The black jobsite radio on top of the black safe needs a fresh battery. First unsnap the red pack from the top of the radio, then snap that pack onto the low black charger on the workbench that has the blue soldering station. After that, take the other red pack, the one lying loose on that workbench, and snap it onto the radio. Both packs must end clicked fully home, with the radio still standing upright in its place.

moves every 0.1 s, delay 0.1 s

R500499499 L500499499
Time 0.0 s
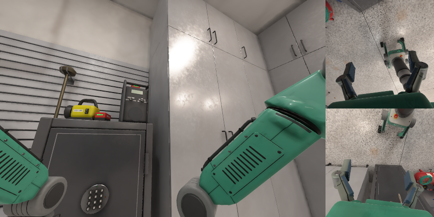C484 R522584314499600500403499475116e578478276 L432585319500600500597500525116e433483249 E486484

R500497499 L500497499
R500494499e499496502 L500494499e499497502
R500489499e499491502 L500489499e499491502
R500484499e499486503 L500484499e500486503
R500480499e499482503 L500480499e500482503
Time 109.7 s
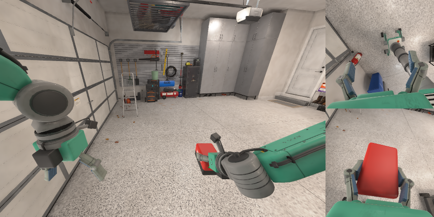C522 R554588336500559581600500500078e628516288 L447567296500600500600500500116e415457240 E500522

B536500498
B532500498
B529499498
B526499499
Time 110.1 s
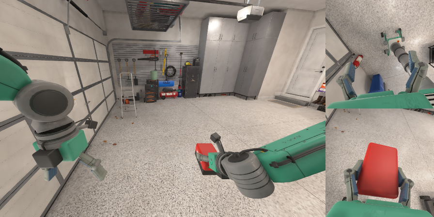C522 R554588336500559581600500500078e628516287 L447567296500600500600500500116e415457240 E500522

B521500499
B517500499
B514500499
B510500499
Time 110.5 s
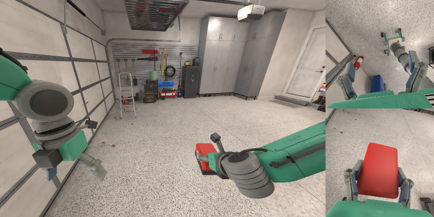C522 R554588336500559581600500500078e628516287 L447567296500600500600500500116e415457240 E500522

B506500500
B503500500
B503500500
B505500500
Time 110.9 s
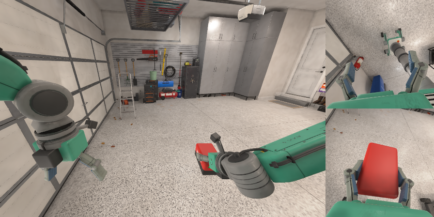C522 R554588336500559581600500500078e628516288 L447567296500600500600500500116e415457240 E500522

B509500500
B513500499
B517500499
B521499499
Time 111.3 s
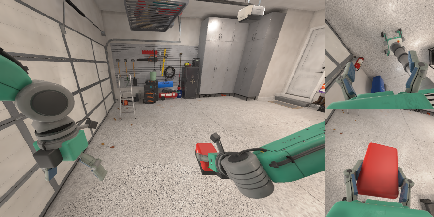C522 R554588337500559581600500500078e628516289 L447567297500600500600500500116e415457241 E500522

B525499499
B528499499
B531499499
B535499499
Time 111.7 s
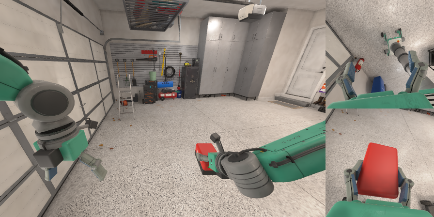C522 R554588337500559581600500500078e628516290 L447567297500600500600500500116e415457242 E500522

B539499498
B543499498
B545499498
B549499499
